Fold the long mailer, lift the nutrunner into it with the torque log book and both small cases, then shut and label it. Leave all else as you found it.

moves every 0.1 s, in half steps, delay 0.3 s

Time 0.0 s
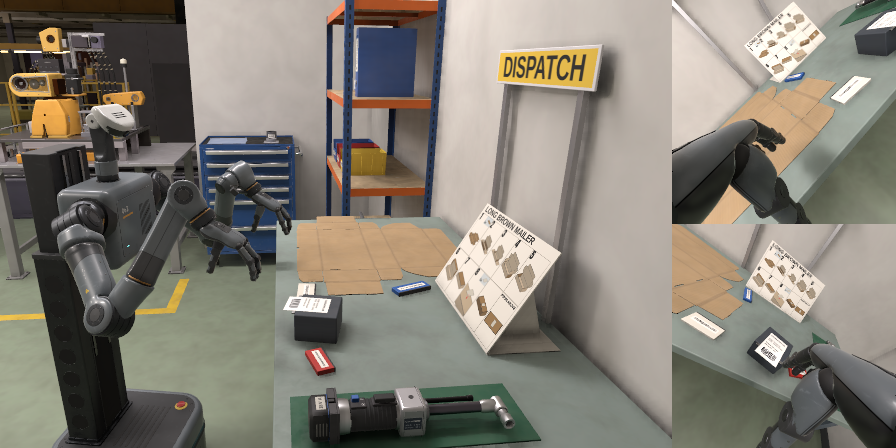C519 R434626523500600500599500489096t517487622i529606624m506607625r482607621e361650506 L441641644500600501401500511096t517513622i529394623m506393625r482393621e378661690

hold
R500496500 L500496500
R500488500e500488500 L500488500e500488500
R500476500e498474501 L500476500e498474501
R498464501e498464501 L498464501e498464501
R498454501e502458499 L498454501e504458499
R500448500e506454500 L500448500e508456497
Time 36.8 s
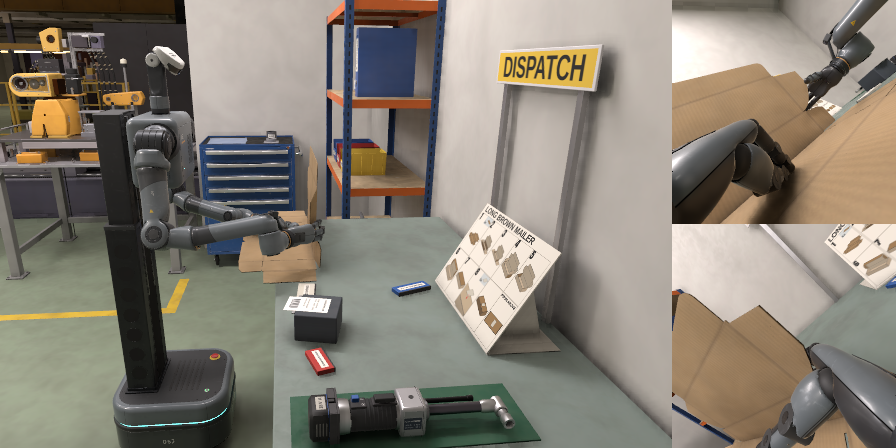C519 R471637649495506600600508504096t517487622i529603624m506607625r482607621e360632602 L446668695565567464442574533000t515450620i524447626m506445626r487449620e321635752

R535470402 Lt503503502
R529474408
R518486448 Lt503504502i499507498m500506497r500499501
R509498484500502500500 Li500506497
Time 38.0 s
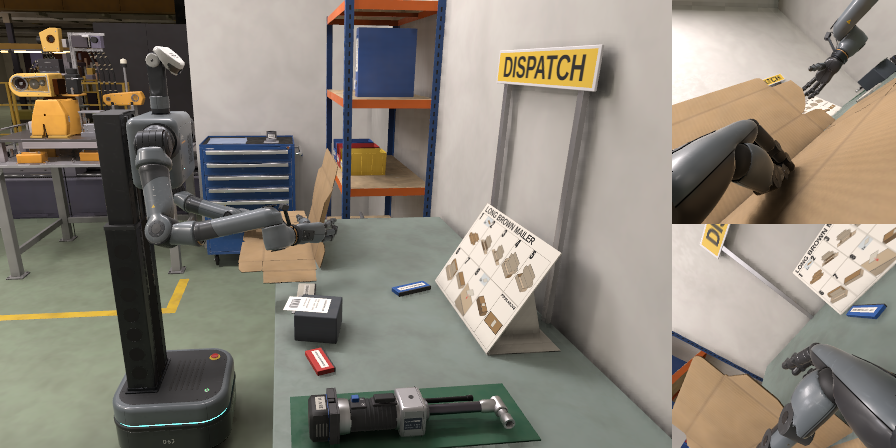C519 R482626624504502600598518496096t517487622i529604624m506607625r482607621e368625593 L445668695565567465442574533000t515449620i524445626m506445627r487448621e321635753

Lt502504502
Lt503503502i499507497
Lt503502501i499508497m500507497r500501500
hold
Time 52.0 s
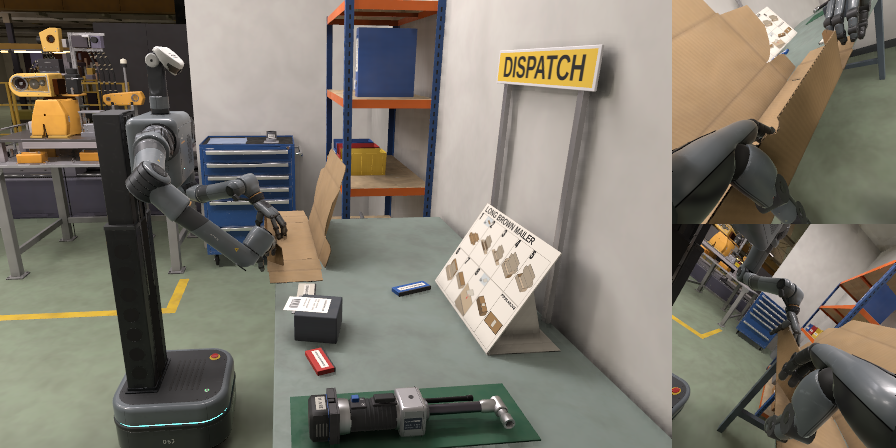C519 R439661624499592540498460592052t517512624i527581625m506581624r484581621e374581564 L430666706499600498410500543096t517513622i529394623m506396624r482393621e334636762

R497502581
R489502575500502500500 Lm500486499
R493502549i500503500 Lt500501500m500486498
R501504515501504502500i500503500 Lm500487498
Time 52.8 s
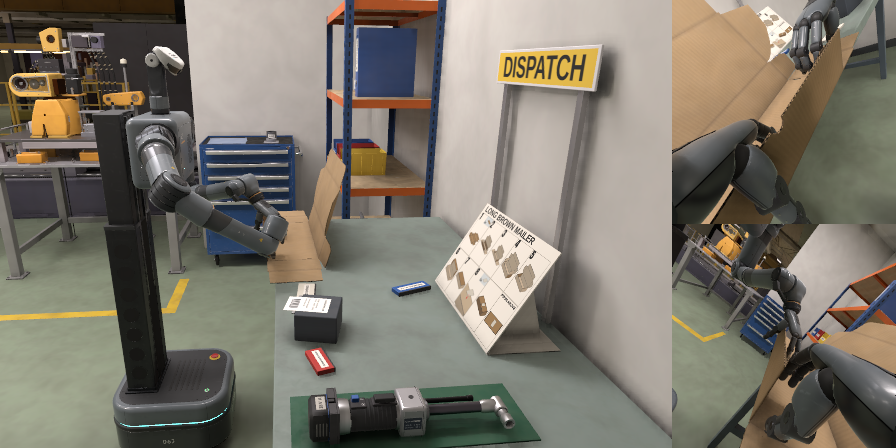C519 R442660650497592539493460592052t517512624i527581625m506581624r484581620e383588570 L430667706500600498410500543096t517513622i529394623m506386623r482393621e334636762

R548504402500516500500i500499500 Lm500505503
R557504411498520501500 Lt500499500m500507503
R569506422498524501500 Lm500509503
R580506437496524501500 Lm500510503
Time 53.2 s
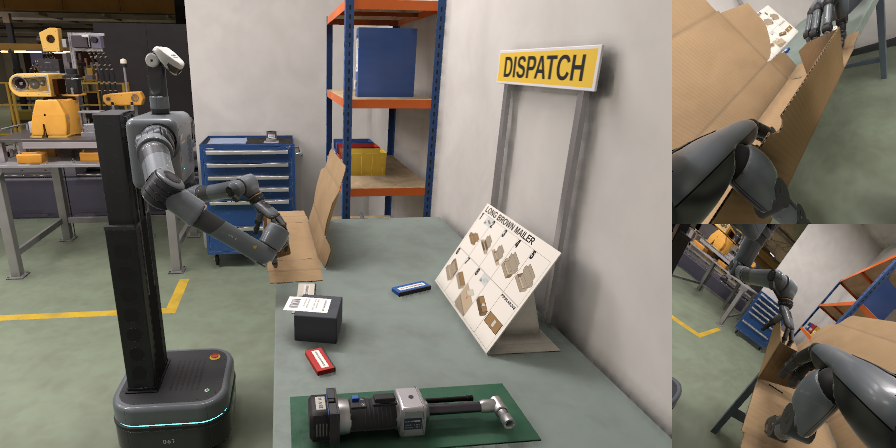C519 R448661628499592540499460592053t517512624i527582625m506581624r484581620e380585567 L430667706500600499409500542096t517513622i529394623m506383623r482393621e334636762

R591504463494524502500 Lm500512503
R602504489491522503500 Lm500513503
R608508506489518504500 Lm500514503
R611508518486518503500 Lm500515503
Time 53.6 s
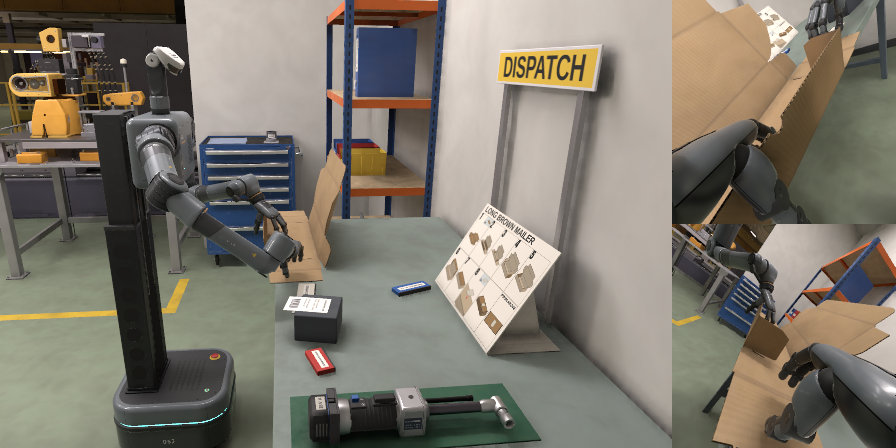C519 R462661610506592539515461591052t517512624i527581625m506581624r484581620e383588569 L430667706500600498409501542096t517512622i529394623m506384623r482393621e334636762

R611508522486518503500 Lt500501500m500517504
R604508527486516503500 Lm500518504
R576508551486512503500 Lm500519504
R543506572486506503500 Lt500499500m500520504
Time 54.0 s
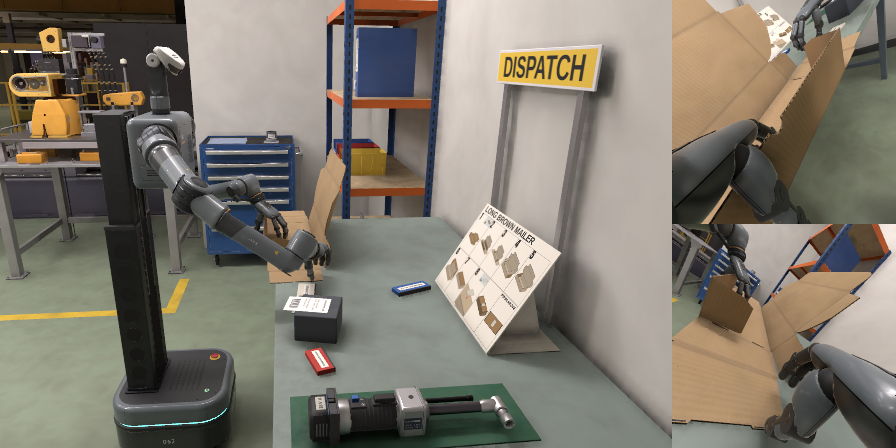C519 R485662610509595531529468590052t517512624i527581625m506581624r484581620e397593580 L431667706500600498410501543096t517512622i529394623m506386623r482393621e334636762

R504506568488502502500 Lm500521504
R470504554492498503500 Lt500498500m500522504
R442502528498492501500 Lm500523504
R428500505500490500500 Lt500498501m500524504
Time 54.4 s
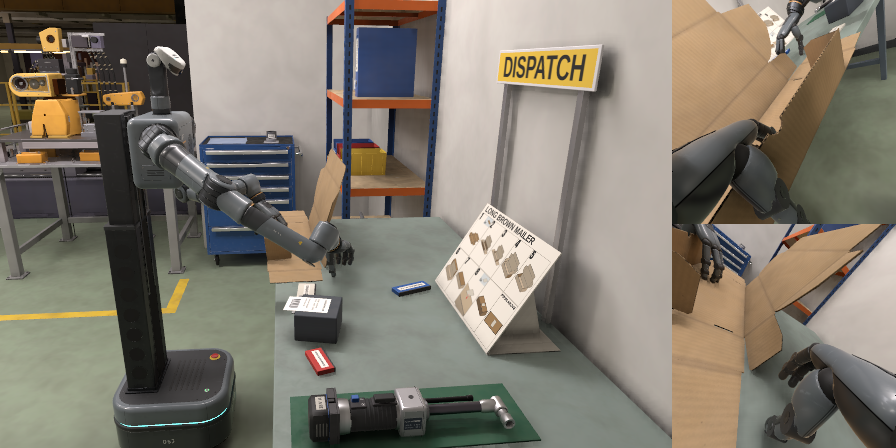C519 R501664619508597521538477590052t517512624i527581625m506581624r484581620e410594595 L431667706500600498410501543096t517513622i529394623m506387623r482393621e334636762

R423502496500488500500 Lt500498501m500525504
R424502500502486499500 Lm500525504
R427500516506480500500i500499500 Lm500526503
R432498531510476499500 Lt500499500m500527503
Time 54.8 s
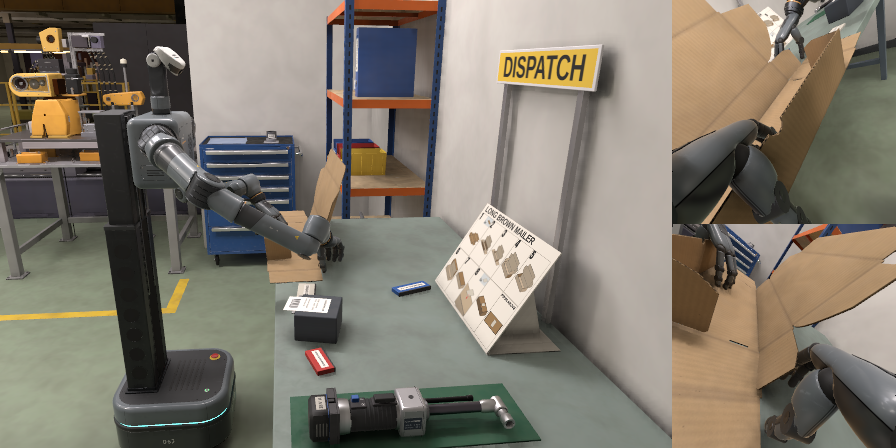C519 R489664626507598518534481592052t517512624i527581625m506581624r484581620e402590583 L431667706500600498410501543096t517512622i529394623m506388623r482393621e335636762

R448496547516474499500 Lm500527503
R463492561518476498500 Lm500528503
R478490573518480498500 Lm500528503
R487492576516486499500i500501500 Lm500528503
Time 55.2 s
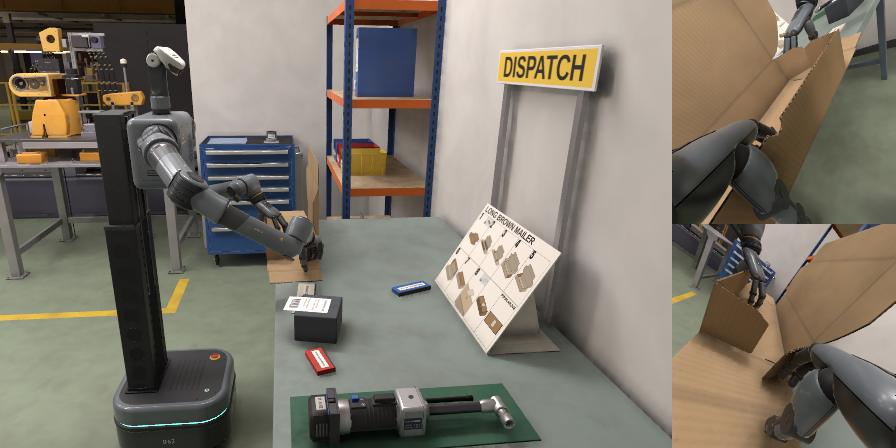C519 R473664629505597523521477595052t517512624i527580625m506581624r484581620e393588575 L431667706500600498410501543096t517510623i529394623m506389623r482393621e335636762

R492494578513492500500 Lm500528503
R496494575r500502501 Lm500528503
R499496536504500501500 Lm500528502
R503496489
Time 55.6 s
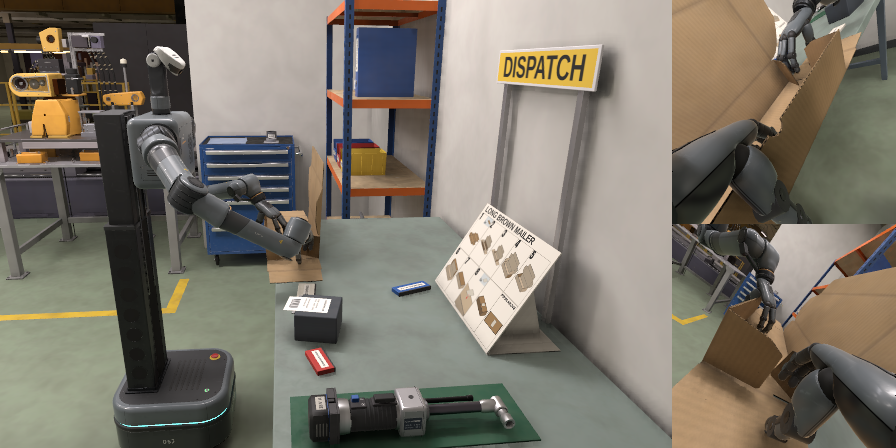C519 R467662644502593536506464593052t517512624i527580625m506581624r484580620e393592577 L431666706500600498410501543096t517510622i529394623m506391624r482393621e335636762

R505494439502498499500 Lt500500499m500528502
R506492405504496499500
R508490390504496501500 L489528506t500499500
R507490394503496501500
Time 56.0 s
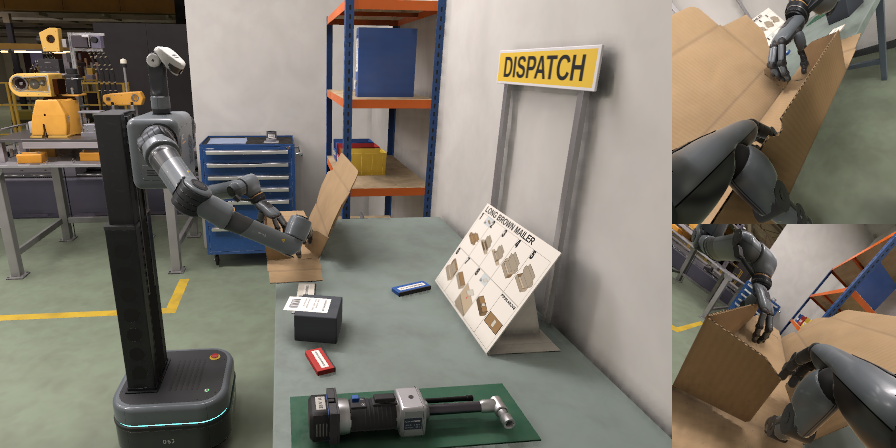C519 R466661652502592540505460592052t517512624i527581625m506581624r484582621e394594579 L431666706500600498410501543096t517510622i529394623m506392624r482393621e335636762

R506494435
R503498478r500499500 Lt500499500
Lm500526502
hold
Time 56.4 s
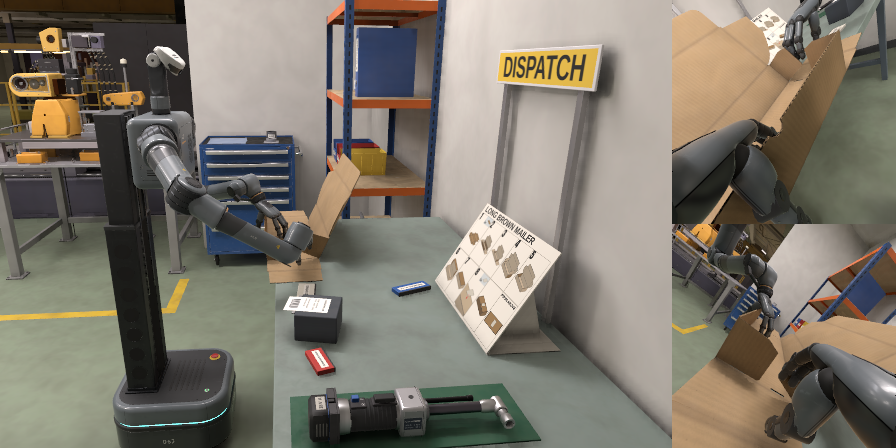C519 R467658629501590543502457590052t517512624i527581625m506581624r484582621e392591576 L431666706501600498410501543096t517509622i529394623m506393625r482393621e335636762

R503500501
hold
hold
Lm500525502
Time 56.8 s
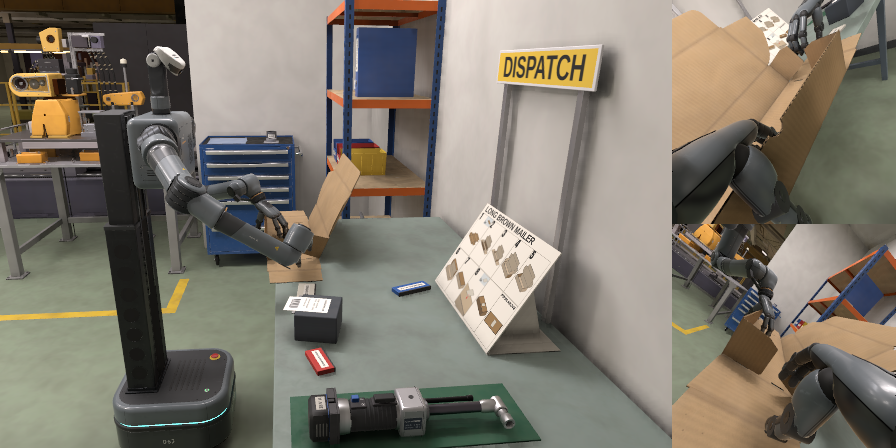C519 R468658626501591542502458591052t517512624i527581625m506581624r484581621e392591576 L431666706501600498410501543096t518508622i529394623m506394625r482393621e335636762

hold
hold
hold
hold
hold
hold
hold
Lm500524502
hold
hold
hold
hold
hold
hold
hold
hold
Lm500523502
hold
hold
hold
hold
hold
hold
hold
hold
Lm500522502
hold
hold
hold
hold
hold
hold
hold
hold
hold
hold
hold
Lm500521502
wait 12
R497500497503502501500i500501500m500501500r500501500
R475496462510506499500t500494500i501506500m500506500r499506500 Lm500520502
R452492425518512498500t500488500i501512500m500512500r499512500e441484461
R443490410523516499500t500485500i501514500m500514500r499514500
R441490410522518497500
R438496415522518497500t500495500
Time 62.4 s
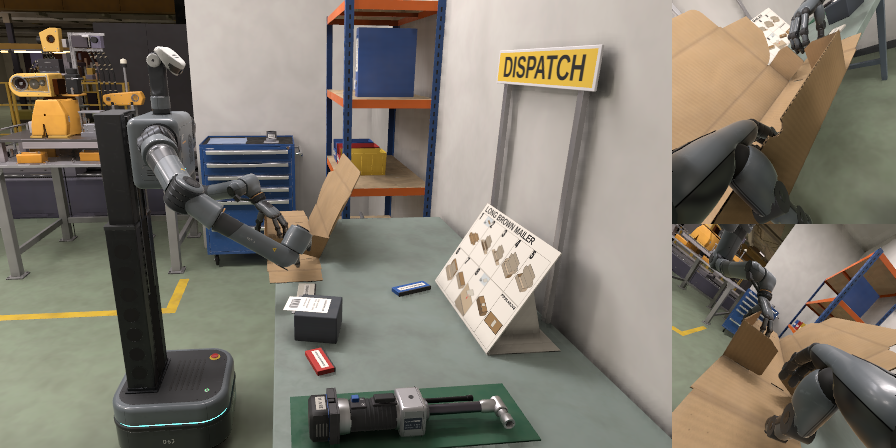C519 R466657623502589545503455589055t517511624i527582625m506583624r484583621e389591574 L431666706500600498410501543096t518508622i529394623m506393624r482393621e335636762

R434506423522520497500
R431524432523524494500
R425540440525528494500
R423554452525530492500
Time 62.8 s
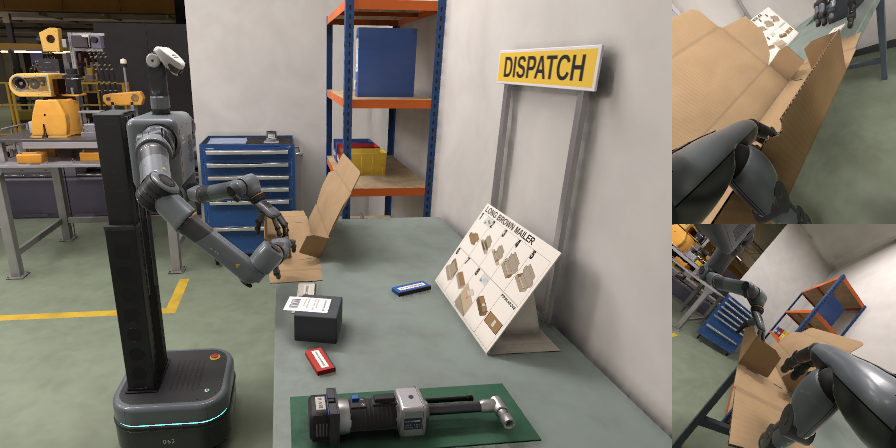C519 R452655604511580559513440579083t516497624i528596625m506596624r483596621e374587566 L431666706500600498410501543096t518508622i529394623m506393624r482393621e335636762

R424564460522532491500
R434572473521530493500 Lm500521503
R451578485519526494500
R483582506513518494500 Lm500521503
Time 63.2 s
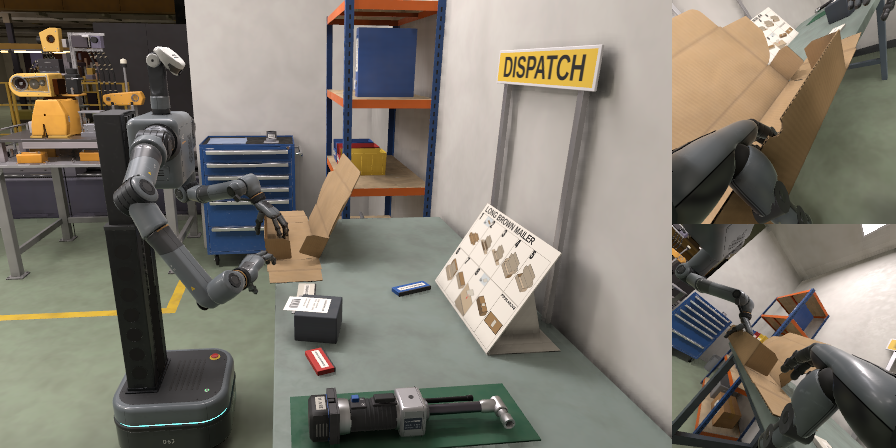C519 R437662590528567568524426563083t516497624i528596625m506596624r483597621e360591564 L431666706500600498410501543096t518508622i529394623m506393624r482393621e335636762

R513580525507510496500
R532556538
R540530544500502500500
R540510546
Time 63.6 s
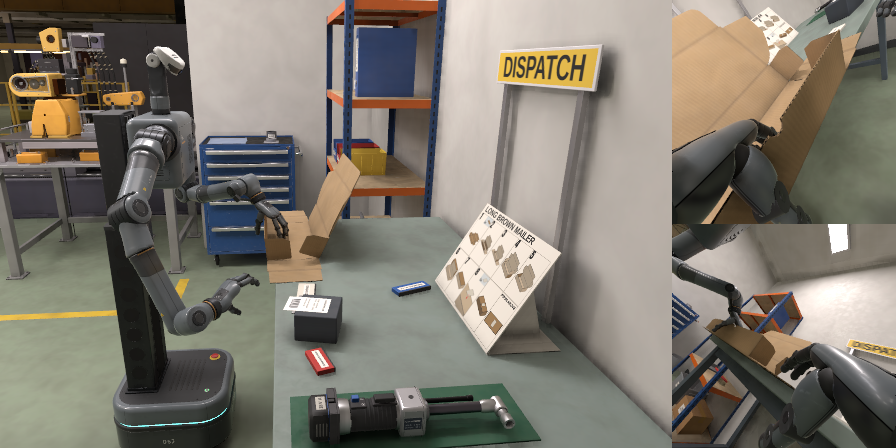C519 R426678586545555570530417546083t516497624i528596625m506596624r483597621e354606571 L431666706500600498410501543096t518508622i529394623m506392624r482393621e335636762

R538496544
R532472532
R525450519501496502500
R532438515500488500500
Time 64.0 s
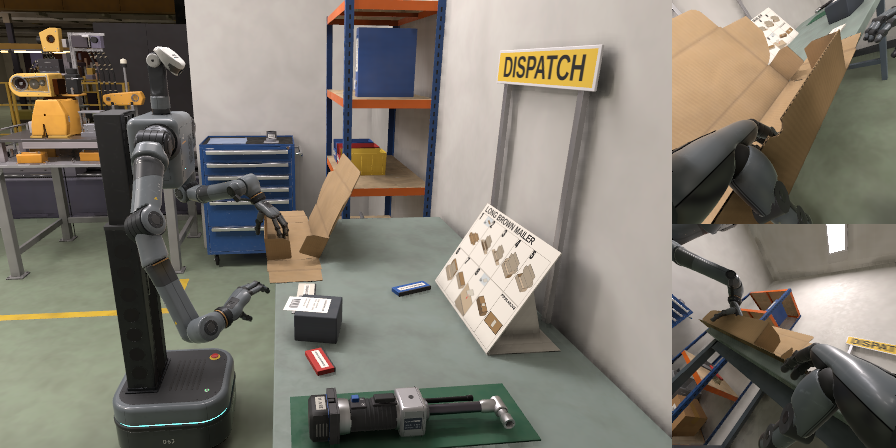C519 R434686595547554570530416544083t516497624i528596625m506596624r483597621e360615578 L431666706501600498410501543096t518508622i529394623m506393624r482393621e335636762

R543434515498482501500r499510499
R550426523494472502500m500501500r498518499
R555418532492466503500r497528499 L493528504
R538430538489462506500r499506499
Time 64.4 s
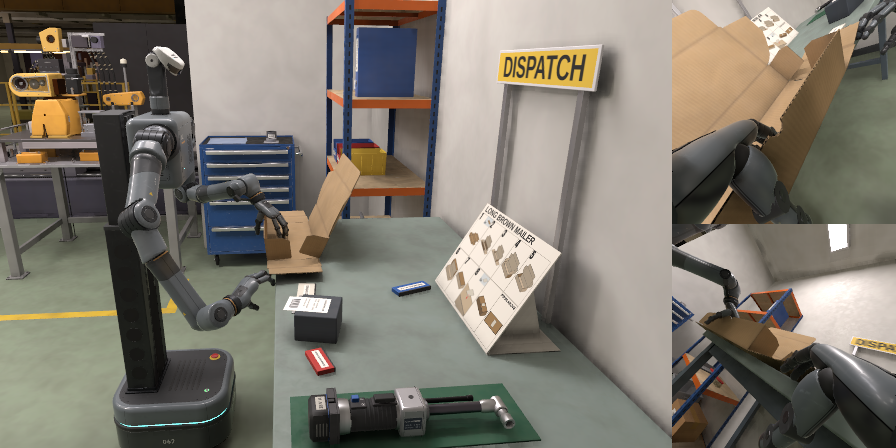C519 R438678600544555571529416546083t516497624i528596625m506596624r484582622e358609573 L431666706501600498410501543096t518508622i529394623m506392625r482393621e335636762

R532432538489464504500m500501500r500498500
R527438544488466502500
R528442552486470503500m500502500 L492528507
R527448563486474503500
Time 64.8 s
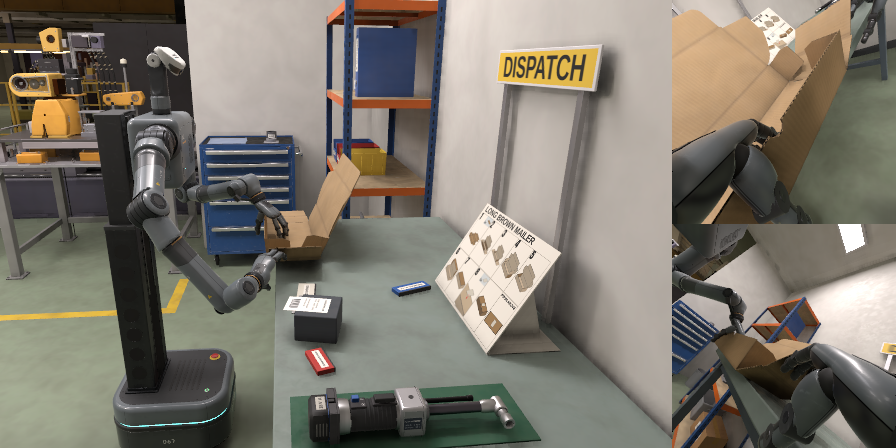C519 R447662607525560576518420557083t516497624i528596625m506596625r483601620e368600569 L431666706500600498410501543096t518508622i529394623m506394625r482393621e335636762

R525454568486476503500m500501500r500499500
R523458570486478503500m500499500
R524460566487480500500i500502500
R514476542492488501500i500503500
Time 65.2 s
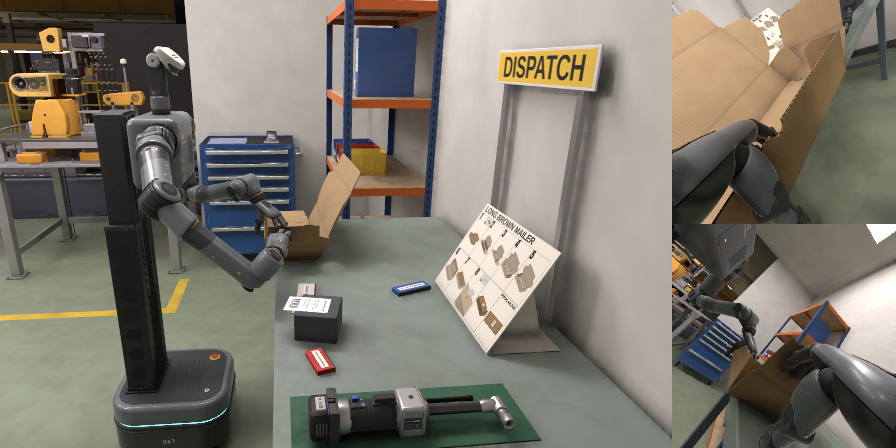C519 R452650618506568573505426567083t516497624i528595625m506597625r483597621e377592569 L431666706500600498410501543096t518508622i529394623m506393625r482393621e335636762

R506492517i500503499
R503500501500500500500e502494499 Lm500520502
Re502494499
R503502501 Lm500519502
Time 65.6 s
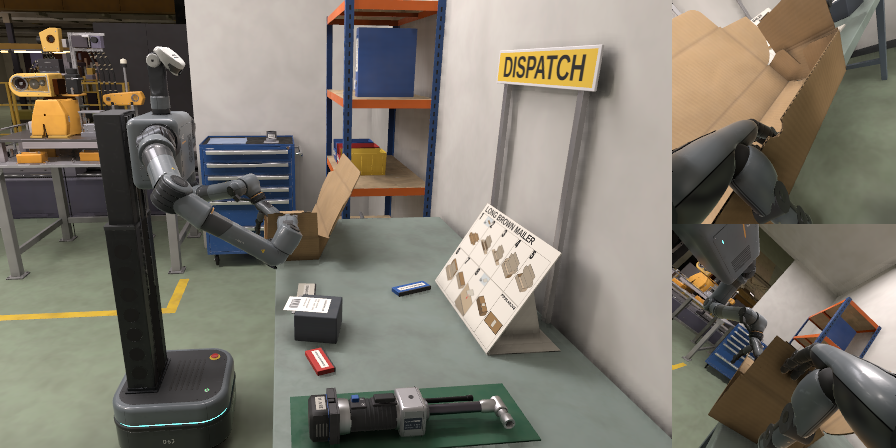C519 R455642630495574567496433574083t516497624i528596625m506597625r483597621e384589570 L431666706500600498410501543096t518508622i529394623m506394625r482393621e335636762

hold
Ri500501500
Lm500519503
hold
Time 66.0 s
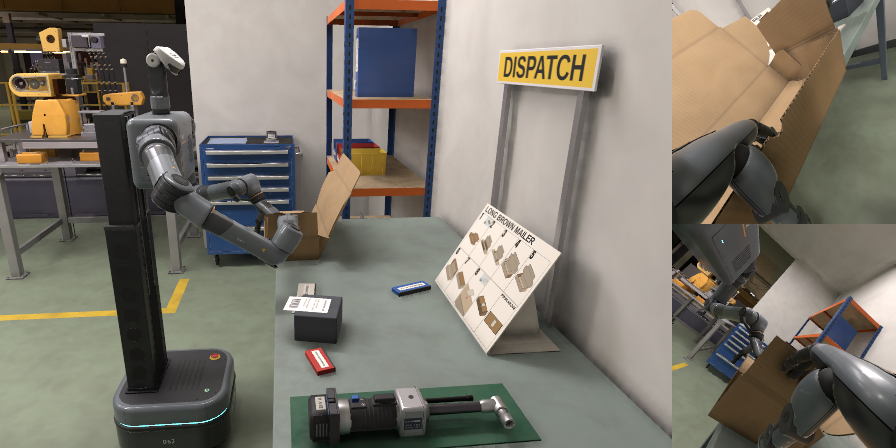C519 R455642630495574567495433574084t516497624i528597624m506597625r483597621e384588570 L431666706500600498410501543096t518508622i529394623m506394624r482393621e335636762

hold
Lm500518503
Ri500500501
R503502508498500501500t500502500i500496500m500497500r500496500
R501504529491498499500t500508500i499490500m500491500r501490500 L491528505
R500506551485496499500t500511500i499490500m500488500r501487500
R499508559483496499500t500510500i499489500m500488500r501487500
R498512558480498498500t500510500i500495500m500495500r500495500
R500520551472498497500t500503500i500496500m500495500r500496500
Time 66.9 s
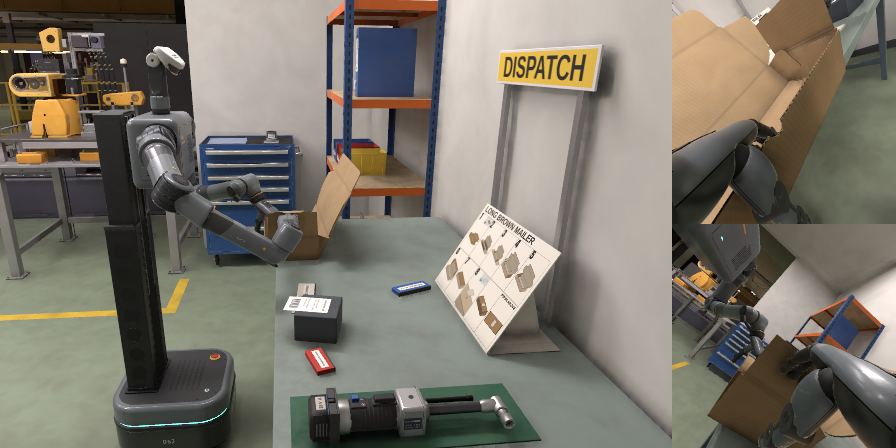C519 R455643633495576565495435576076t517500624i528592625m506593625r483592621e385588570 L431666706500600498410501543096t518508622i529394623m506393625r482393621e335636762

R501526540467498496500t500502500i500497500
R503526522472500497500t500502500m500497500
R504526505476502497500t500504499i500498500m500499500
R504526488483502499500t501514498i499492499m500496500
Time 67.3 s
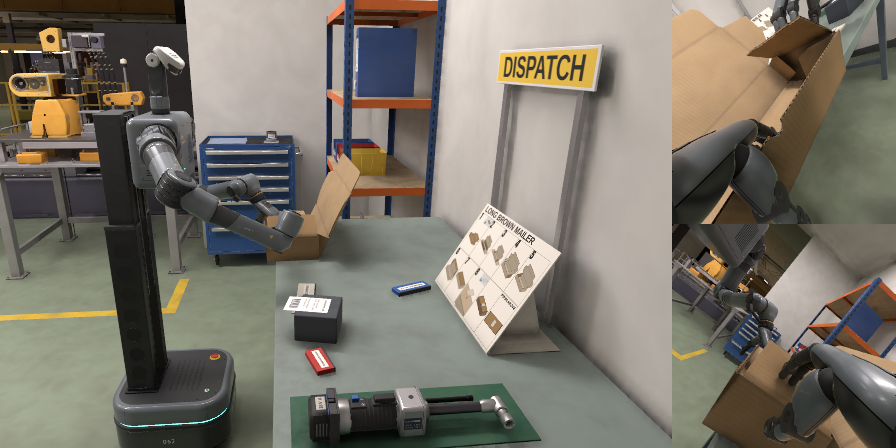C519 R454645644494585552492448585054t517511624i527581625m506582625r484581621e388586571 L431666706500600498410501543096t518508622i529394623m506393625r482393621e335636762

R507524477489502499500t502523496i499485498m500492499 Lt499504500m500519502
R509524470492502501500m500490499
R508528468492500501500t499490501i500499500m500497500 Lt499504500m500520502
R508530468490500501500m500499501
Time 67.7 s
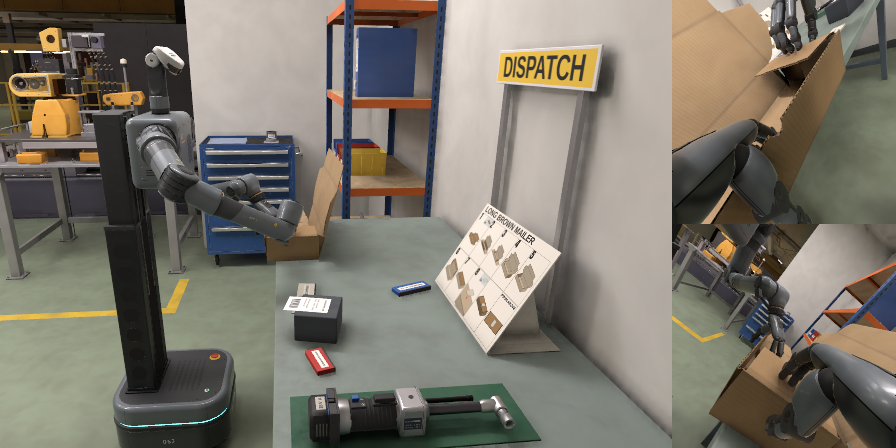C519 R454647645496592538490461592049t517516623i527581625m506583624r484580621e389582571 L431666706500600498410501543096t518508622i529394623m506392625r482393621e335636762

R508530472490502501500 Lt500501500
R504528482m500495502
R505524490492502501500i499495500m500491501 Lm500521502
R504518494i499493501m500489501
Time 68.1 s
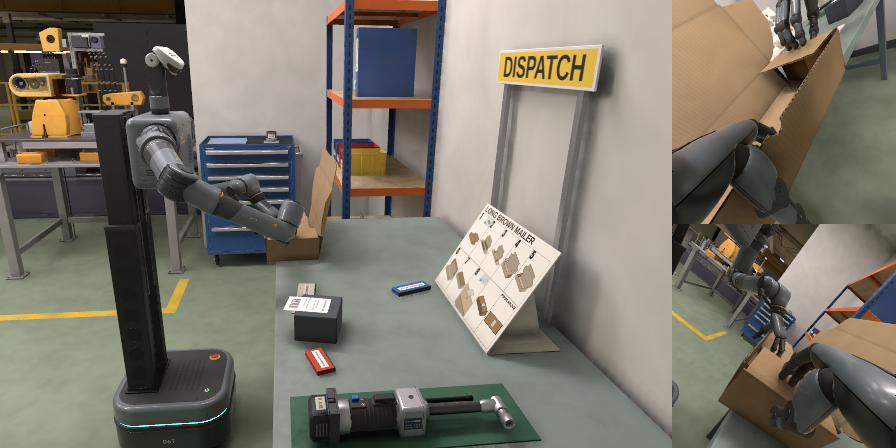C519 R455648640496593537490463592046t517521623i527582624m506584624r484580621e389581570 L431666706500600498410501543096t517513622i529394623m506392624r482393621e335636762

R503512501m500487500
R501506508i499492500m500486499
R499504517m500486499
R499506528496500501500 Lm500520503
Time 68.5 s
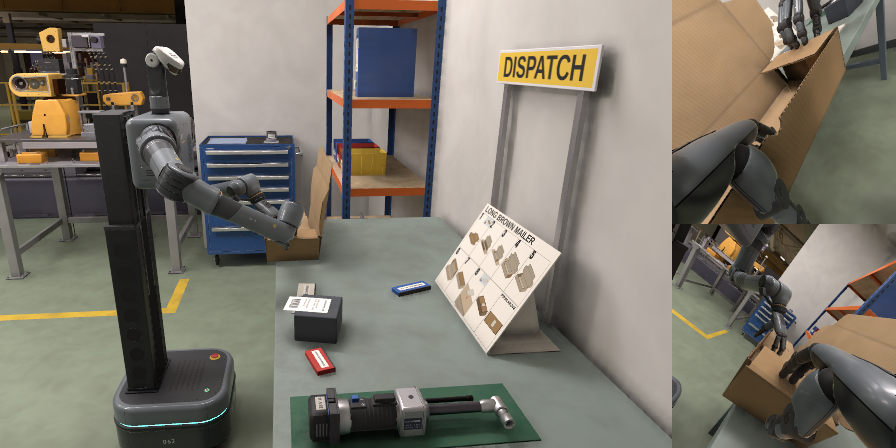C519 R455648639497593536490464593054t516514623i527583625m506587625r484580621e389581570 L431666706500600498410501543096t517513622i529394623m506392624r482393621e335636762

R497508535498500501500m500492499
R497512535i500503500m500498500 Lt500499500
R497516530496500501500i500504500m500503501
R498524520492500501500m500506502
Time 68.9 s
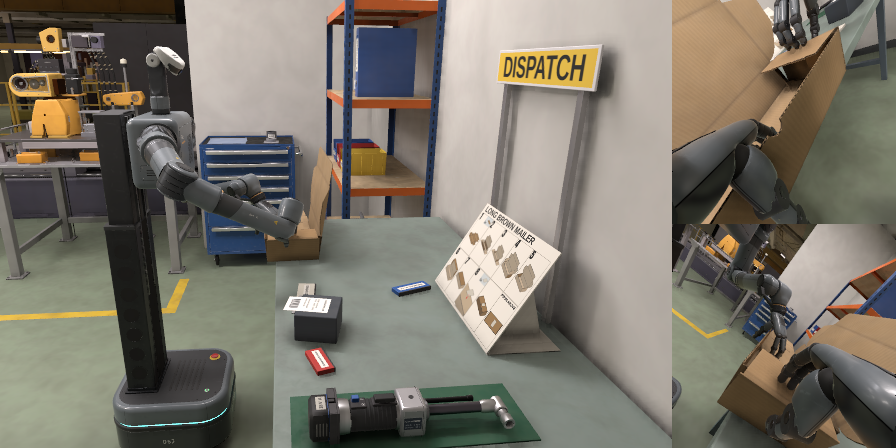C519 R455647643497594535490465593044t516514623i526575625m506573624r484580621e389580570 L431666706500600498410501543096t517513622i529394623m506393624r482393621e335636762

R501528510489500499500m500508503
R501526504m500509504 Lt500501500
Rm500510505
Rm500512505 L493528504
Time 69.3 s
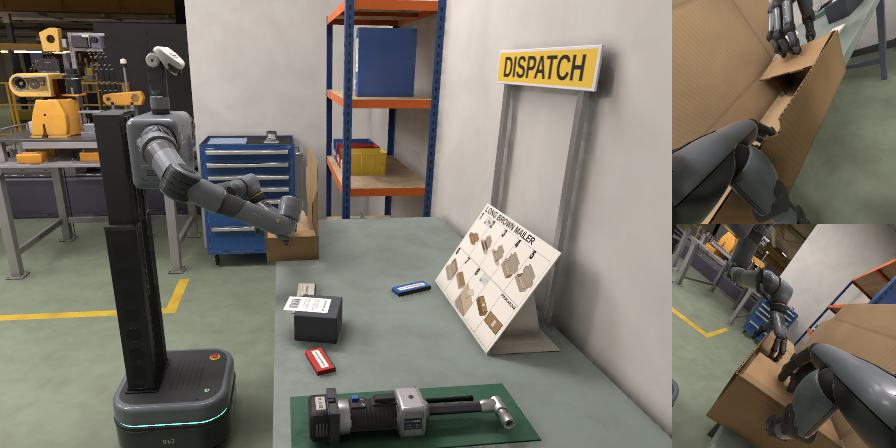C519 R454648649497594533490467594043t516514623i526579625m506569621r484580621e391581571 L431666706500600498410501543096t517512622i529394623m506393624r482393621e335636762

R501524504m500514506
R503524503497500503500m500515506
R502520493499500504500m500515506 Lm500521503
R503518482501500504500m500514506
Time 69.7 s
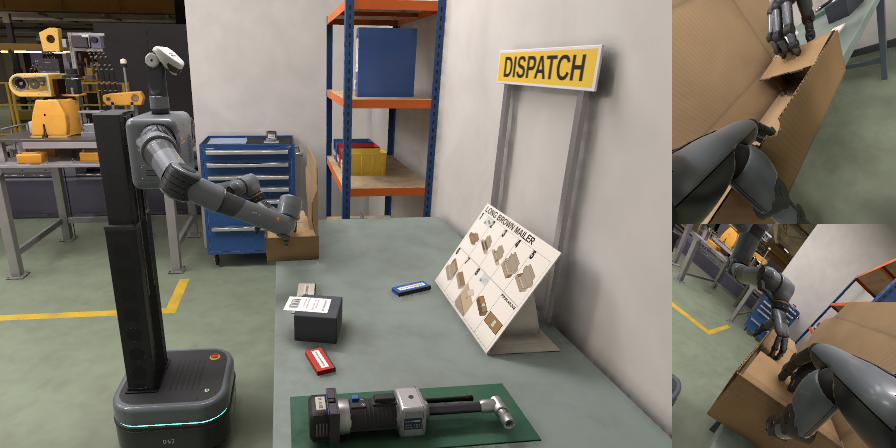C519 R454648649498595531490469594044t516514623i526579625m506570620r484580621e391581571 L431666706500600498410501543096t517513622i529394623m506392624r482393621e335636762

R504516475501500502500m500510504 L493528504
R506516473499500503500m500504502 Lm500521503
R506516473i500495499m500498500
R507516470i499492499m500493500
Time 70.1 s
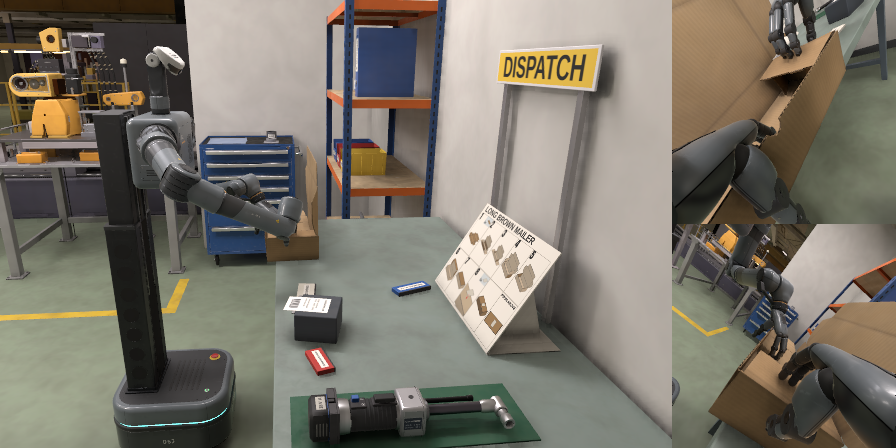C519 R454648647497594533490466594053t516514623i527582625m506586626r484580621e390582571 L431666706500600498410501543096t517513622i529394623m506393624r482393621e335636762

R506518468i499491499m500490499
R506520468i499490499m500488499
R504520475i499489500m500485499
R503518484i499488500m500483498
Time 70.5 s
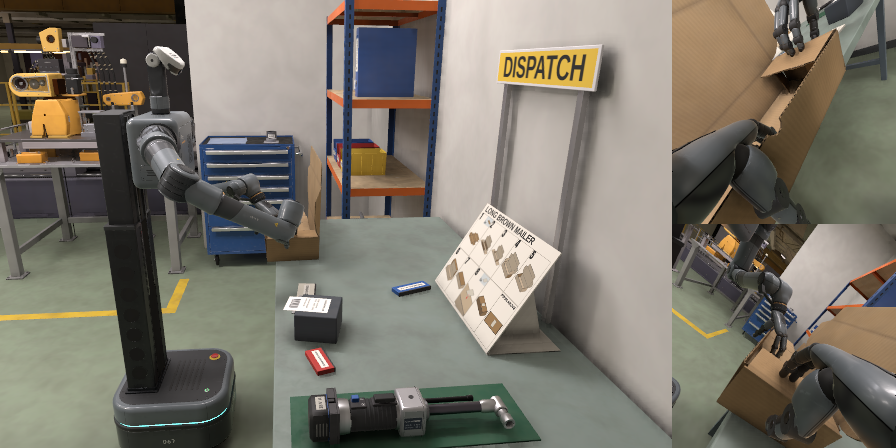C519 R455649642497594535490465593058t516514623i527585624m506593627r484580621e389582571 L431666706500600498410501543096t517513622i529394623m506392625r482393621e335636762

R503514491i499487500m500481498 Lm500522503
R503510495i499486499m500481497
R501506502i499487499m500481497 Lm500522502
R499504511m500483496
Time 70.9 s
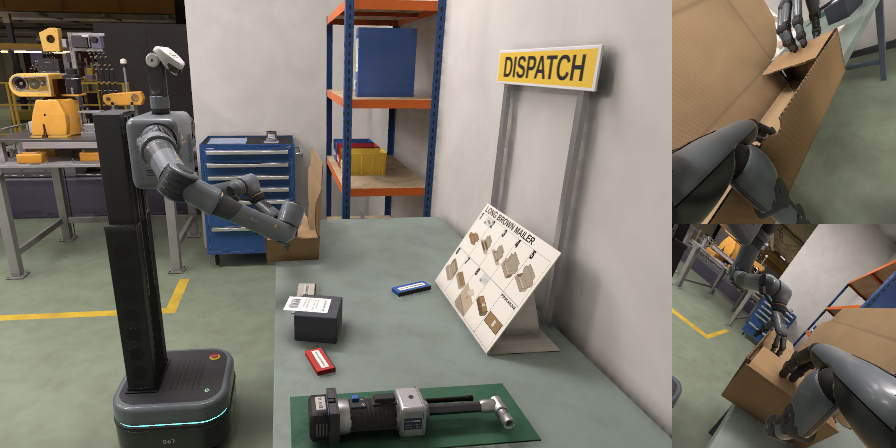C519 R456648639497593536490464593057t516514623i527584625m506591627r484580621e389581570 L431666706500600498410501543096t517513622i529394623m506392625r482393621e335636762

R497506524 Lm500522502
R496508533498500501500i500497500
R496512537i500503501m500504501
R497516535i501508502m500509502
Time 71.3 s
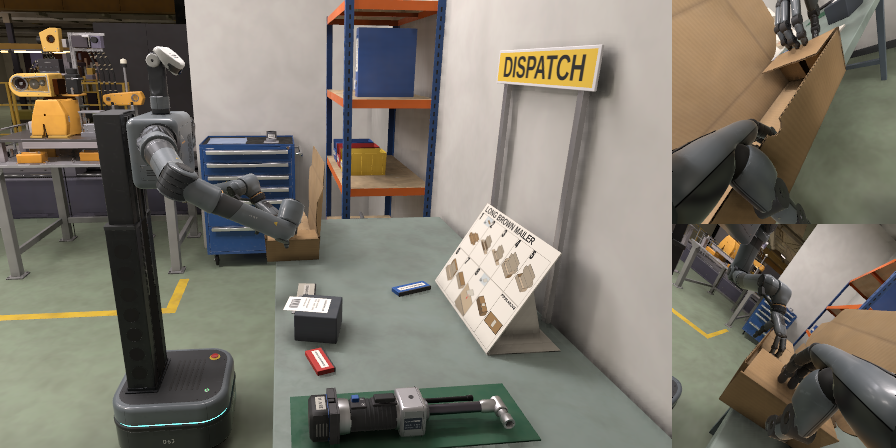C519 R455647641496594535491465593044t516514623i526573624m506575624r484580621e389580570 L431666706500600498410501543096t517513622i529394623m506393625r482393621e335636762

R497524524492500501500i501510502m500510502 Lm500520503
R501526515489500499500i501509501
R501518504493500498500i501506501m500503501
hold
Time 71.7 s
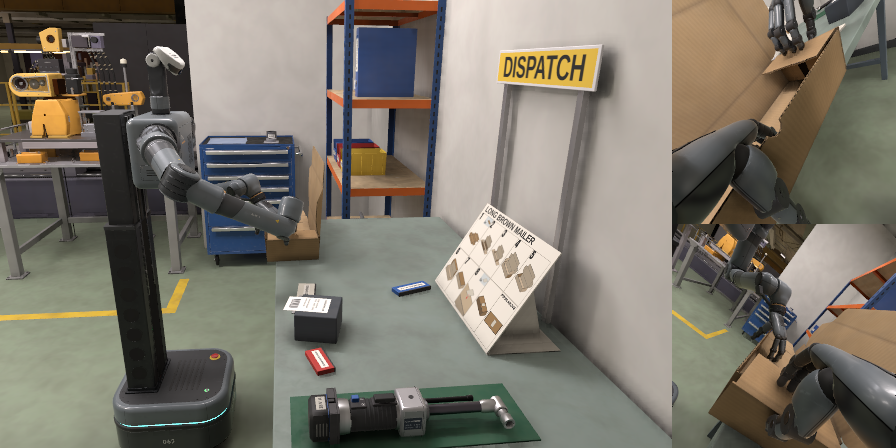C519 R454647647496594534491465593041t516514623i526570624m506573623r484580621e390582571 L431666706500600498410501543096t517513622i529394623m506394624r482393621e335636762

Ri500503500
R501512497 Lm500520502
R500514500496500501500i500499500
R501524502490500501500i500498500m500500502
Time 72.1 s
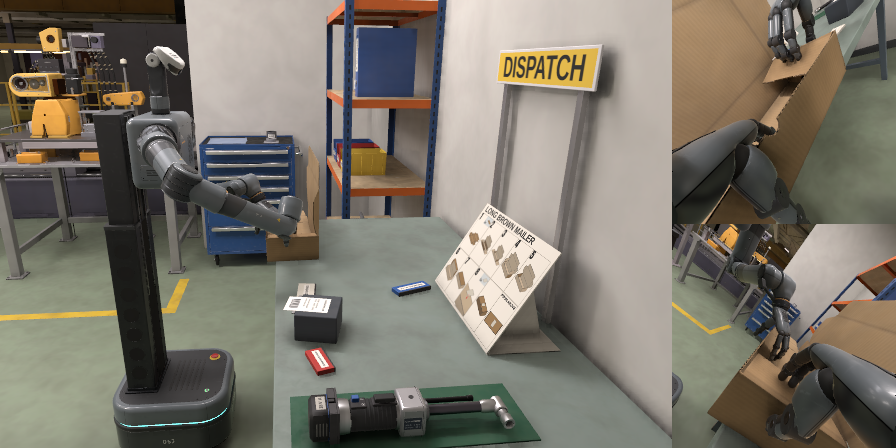C519 R454649649497595531490469595050t516514623i527581625m506580624r484580621e391582572 L431666706500600498410501543096t517513622i529394623m506393625r482393621e335636762

R501532504487500500500
R501530502490500501500
Lm500520503
Lm500519503
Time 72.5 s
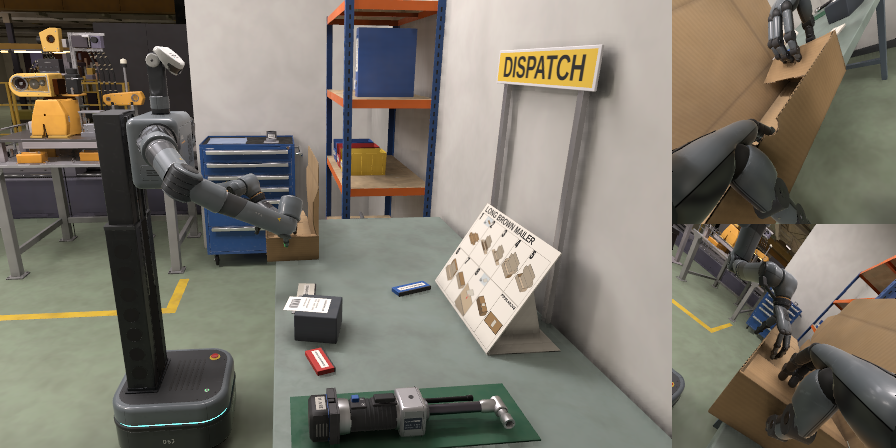C519 R454650650498596528490472595050t516514623i527580625m506580624r484580621e392581572 L431666706500600498410501543096t517513622i529394623m506393625r482393621e335636762

Ri500499499m500498500
R502508499494500500500
R501524504481500500500m500497500 Lm500519503
R503540508470498497500
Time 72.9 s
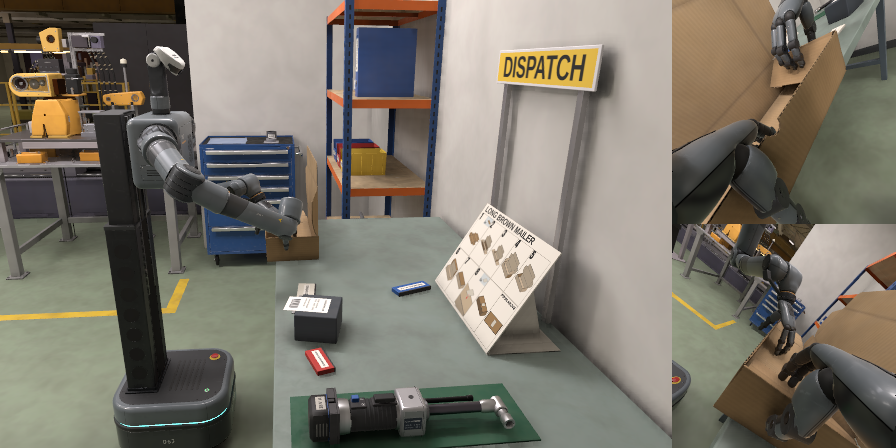C519 R454653650498597525490475596050t516514623i527580625m506581626r484580621e393582573 L431666706500600498410501543096t517513622i529394623m506393625r482393621e335636762

R502544512467498496500m500498499
R501540510473500496500m500498499
R502524506485500499500 Lm500518503
Ri500500501
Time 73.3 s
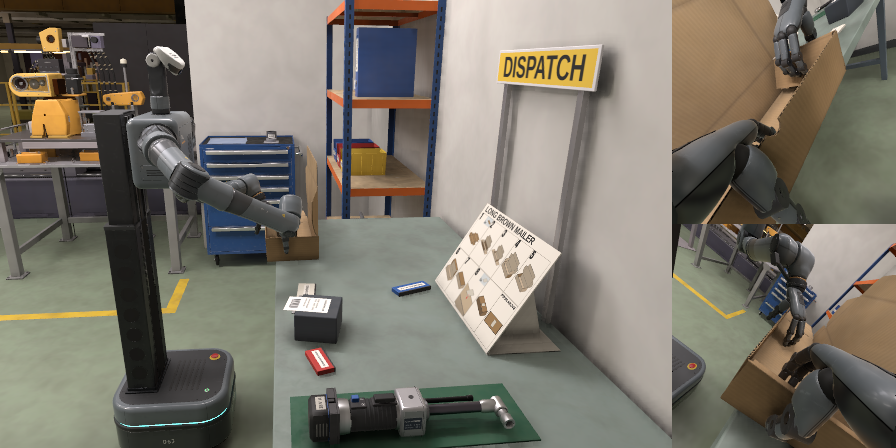C519 R454659650499600510489490599049t516514623i526579624m506580625r484580621e396581574 L431666706500600498410501543096t517513622i529394623m506393625r482393621e335636762

hold
R502502499
R504504499t500503500i500497500r500497500
R509508497t500505500i500499500m500500501r500495500
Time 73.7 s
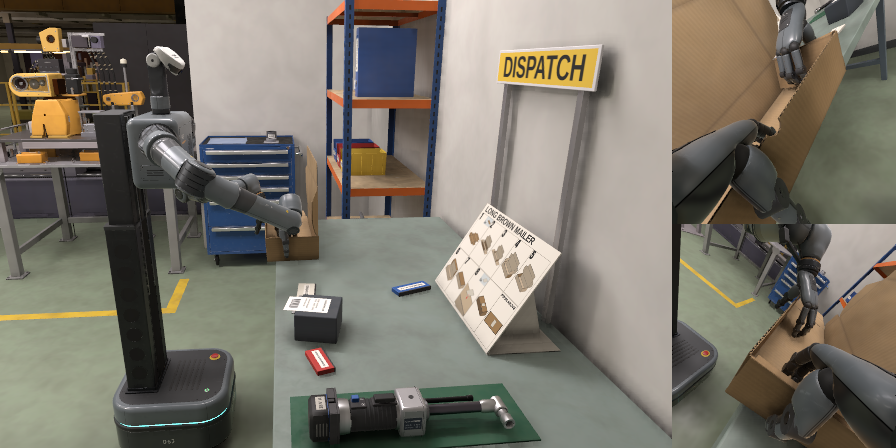C519 R454663651500600500489500599049t516514623i527579625m506579624r484580621e399580577 L431666706500600498410501543096t517513622i529394623m506393625r482393621e335636762

R515512495m500501500
R517514494t500504500r500495500
R515512493t500504501r500501500
R510508492t500503500 Lm500518502
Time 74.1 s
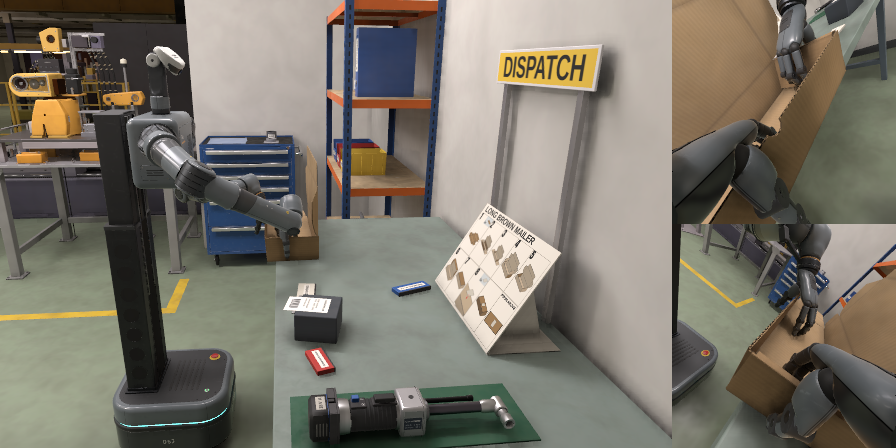C519 R455663650500600500489500599045t517517623i526579625m506579625r485577621e400580577 L431666706500600498410501543096t517513622i529394623m506393625r482393621e335636762

R508508491t500504500
R506508492t500504500
R504506492
R504504492t500503500 Lm500517503
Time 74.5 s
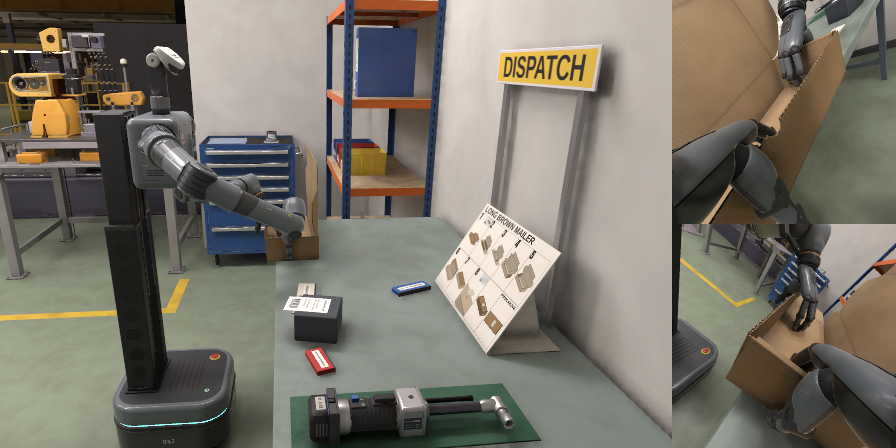C519 R457665649500600500488500599042t517521624i526579625m506580625r485578621e400582578 L431666706500600498410501543096t517513622i529394623m506393625r482393621e335636762

R504504492t500504500
R504502492r500499500
R504498492t500503500i500499500r500499500
R504494492t500503500i500499500m500499500r500499500
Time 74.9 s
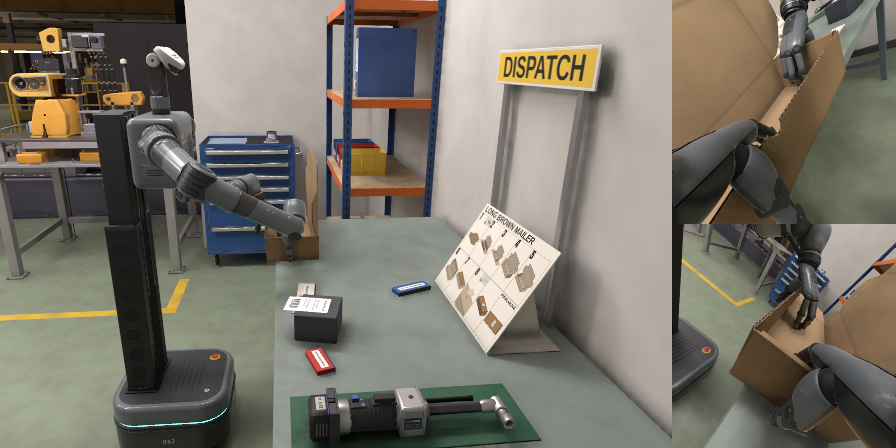C519 R457666647500600501488499599038t517525624i527580625m506580625r485579621e400582578 L431666706500600498410501543096t517513622i529394623m506393624r482393621e335636762

R504490492i500499500m500499500r500499500
R504488494t500502500i500500499m500499500r500499500
R505490496t500503500m500499500r500499500 Lm500517503
Rr500499500
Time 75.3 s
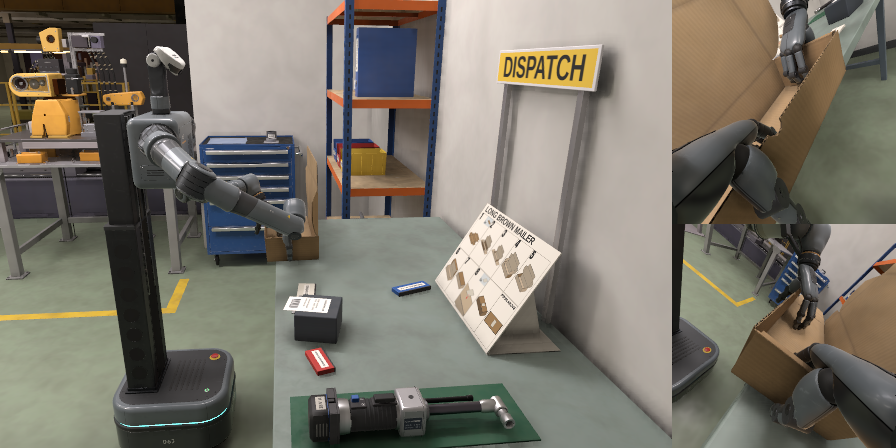C519 R457665646500600500488500599036t517529624i527581625m506582625r484581621e400582577 L431666706500600498410501543096t517513622i529394623m506393625r482393621e335636762

R504498499t500503500r500499500
Rt500503500r500500499
Rm500499499
R502506499t500503500
R501510497
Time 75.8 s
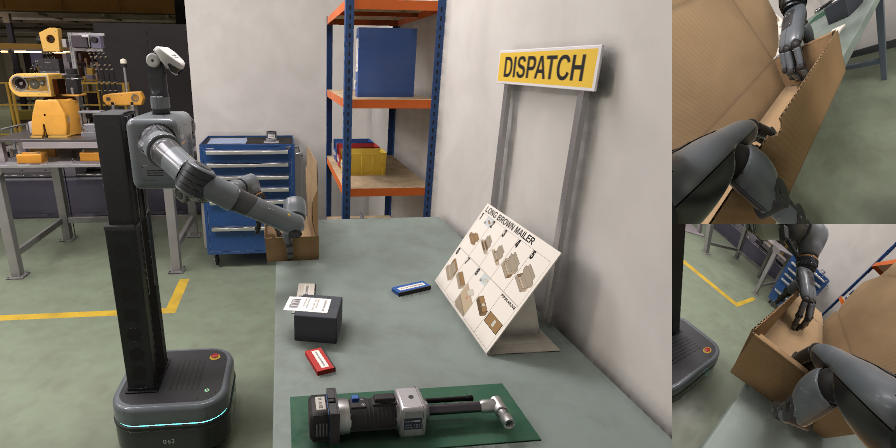C519 R458663646500600500488500599033t517533624i527582624m506583625r484582621e399581577 L431666706500600498410501543096t517513622i529394623m506393625r482393621e335636762

R501512497t500502500i500499501m500499500 Lm500516502
R501514497t500503500m500500501r500500501
R501514497i500499500m500500501
Rt500503500i500500499 Lm500517503
